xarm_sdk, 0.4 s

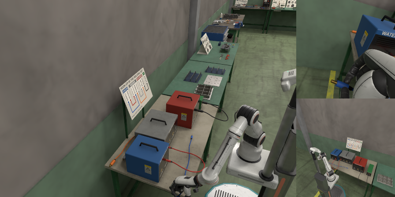R 427 532 66, 12 32 -94, 96 -29 3, 0, tips 24 50 154, 26 79 157, 9 64 89, -14 61 80, -31 59 72. Base. Camera 198 1335 1318, 39 -76 -52, -90 -44 -3
arm.set_servo_cartesian([426.7, 532.1, 65.9, 178.3, -19.8, 73.8])
arm.set_gripper_position(1)
arm.move_thumb(24.5, 49.9, 153.9)
arm.move_index(25.9, 79.2, 156.7)
arm.move_middle(9.5, 63.6, 88.8)
arm.move_ring(-14.1, 60.8, 79.6)
arm.move_little(-31.0, 59.0, 72.2)
base.move(0.0, 0.0, 0.0)

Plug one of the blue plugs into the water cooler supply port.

arm.set_servo_cartesian([420.9, 507.5, 75.0, 178.9, -20.2, 56.5])
arm.move_thumb(27.5, 70.5, 144.0)
arm.move_index(29.8, 59.1, 144.4)
arm.move_middle(9.4, 63.9, 89.6)
arm.move_ring(-14.3, 61.2, 79.3)
arm.move_little(-30.4, 59.0, 72.2)
base.move(-0.1, -0.1, 0.0)
